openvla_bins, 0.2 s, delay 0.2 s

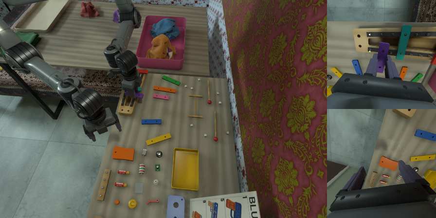R -228 93 744, 0 55 84, 91 -34 22, 94. L -147 -78 929, 1 55 83, 27 -80 53, 24. Base. Camera 1618, 0 -55 -84

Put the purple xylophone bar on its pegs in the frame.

128 128 128 128 128 128 255 120 131 134 128 124 124 0 128 128 128
